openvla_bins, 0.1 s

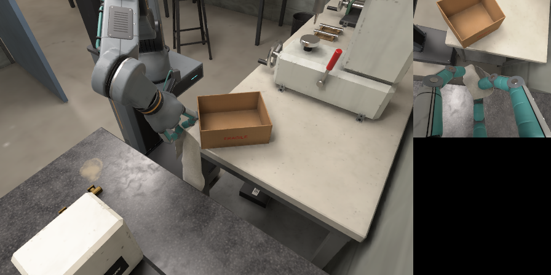R -56 -23 688, 39 33 86, 57 65 -51, 22, tips 0 -43 147, 5 -2 131, -8 -4 131. Camera 771, -3 -68 -73

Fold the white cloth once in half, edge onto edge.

125 134 129 126 128 128 41 128 128 128 128 128 128 128 128 128
